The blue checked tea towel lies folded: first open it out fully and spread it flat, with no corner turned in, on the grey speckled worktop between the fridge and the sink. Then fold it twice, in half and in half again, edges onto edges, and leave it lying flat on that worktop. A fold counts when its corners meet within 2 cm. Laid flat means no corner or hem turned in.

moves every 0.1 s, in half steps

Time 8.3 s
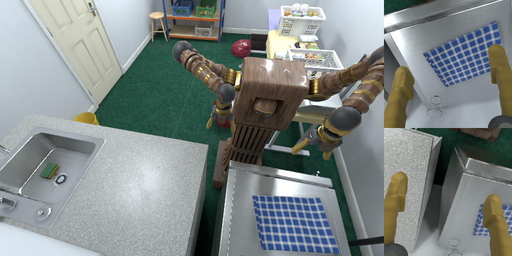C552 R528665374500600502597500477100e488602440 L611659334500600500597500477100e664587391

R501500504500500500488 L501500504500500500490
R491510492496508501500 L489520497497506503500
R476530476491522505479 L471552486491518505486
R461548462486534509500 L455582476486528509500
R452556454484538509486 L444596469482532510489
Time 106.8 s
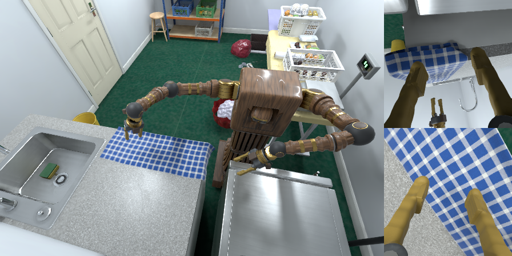C552 R414690383468595503585528544051e465662448 L550711346428570495507500400060e662647356

R554500458492544480500
R554500458492542480500
R556500458490542480500
R556500458490542480500
R556500458490542480500
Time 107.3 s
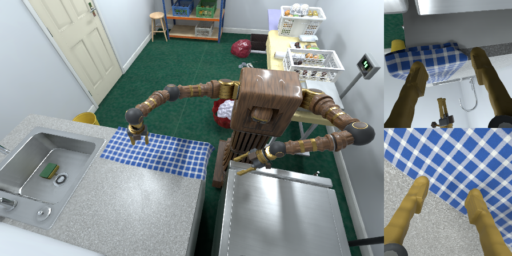C552 R425690373483598505598516513051e467659438 L550711346428570495507500400060e662647356

R556500458492544480500
R556500458492544480500
R555500460490540480500
R540500473491528486500
R522500489496516493500
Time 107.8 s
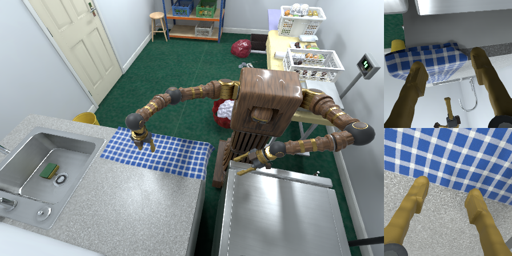C552 R437690363499600501598501480051e470658431 L550711346428570495507500400060e662647356

hold
hold
hold
hold
R503532497500498500497
R502566487500498500496
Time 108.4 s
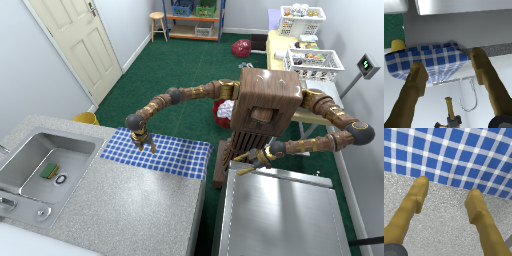C552 R437691362500600500597500477051e470658430 L550711346428570495507500400060e662647356

R502592480
R502600479498500501500
R504600478
R502596480
R502576487
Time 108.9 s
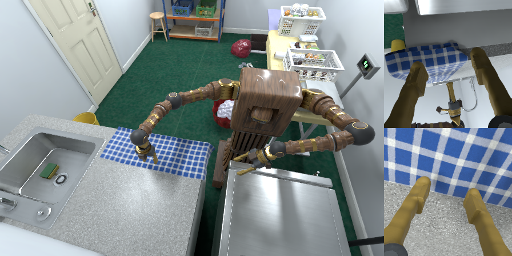C552 R437712356500600500597500478047e470666427 L550711346428570495507500400060e662647356

R503552497498500501497
R505534503
R506524505
R504516505
hold
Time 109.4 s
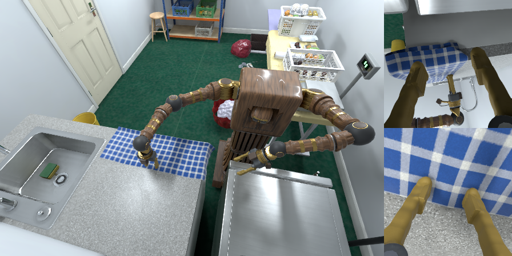C552 R437720355500600500597500477044e470668427 L550711346428570495507500400060e662647356

hold
R504504507
R506500506
R508500506
R514500506e516512457
R518500505
